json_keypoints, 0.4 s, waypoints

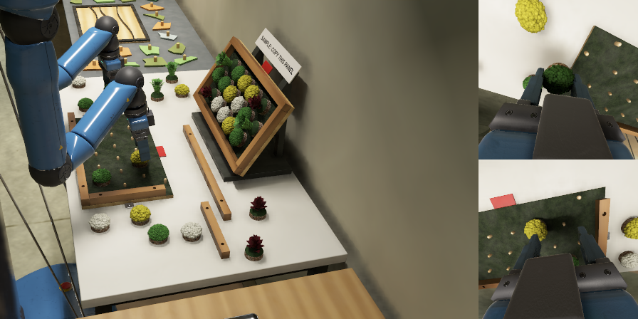R 339 -8 103, 14 1 -99, 0 -100 -1, 70. L 306 397 92, 3 4 -100, 20 -98 -3, 51. Base. Camera 99 -1417 1027, 30 78 -55, 95 -31 8
{"right": {"points": [322.0, -9.2, 222.0, 338.8, 36.7, 103.5, 339.1, -53.3, 102.8]}, "left": {"points": [302.4, 392.2, 212.4, 312.7, 361.9, 91.4, 298.4, 431.5, 93.6]}, "base": [0.0, 0.0, 0.000]}

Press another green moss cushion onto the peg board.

{"right": {"points": [324.3, -113.3, 228.7, 337.2, -66.7, 109.7, 337.2, -158.3, 109.1]}, "left": {"points": [283.6, 303.9, 199.9, 285.4, 275.0, 79.7, 283.6, 334.5, 80.1]}, "base": [0.1, 0.0, 0.000]}
